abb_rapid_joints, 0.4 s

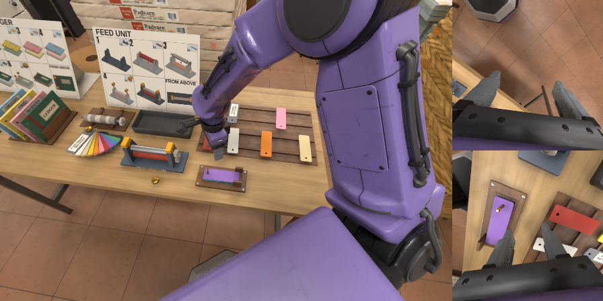R joints 147 -4 11 113 6 -39 118, 453 -165 82, 0 0 -100, 100 -6 0, 49. L joints 170 -10 -36 119 36 -70 -24, 371 416 253, 0 0 -100, 0 100 0, 94. Torso joints 717. Base. Head -27 56. Camera 113 -32 617, 50 -25 -83, -45 -89 0
T_ROB_R: MoveAbsJ [146.8,-4.5,11.0,113.3,6.3,-38.9,118.4], vmax, fine, tool0;
T_ROB_R: g_MoveTo 49.0;
T_ROB_L: MoveAbsJ [169.7,-9.8,-36.2,118.9,35.6,-69.7,-24.2], vmax, fine, tool0;
T_ROB_L: g_MoveTo 94.0;
Set_torso [717.0];
Set_base [0.0,0.0,0.0];
Set_head [-27.0,56.1];

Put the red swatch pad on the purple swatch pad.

T_ROB_R: MoveAbsJ [141.1,0.0,11.6,104.7,-0.5,-43.9,104.3], vmax, fine, tool0;
Set_base [0.1,0.0,0.0];
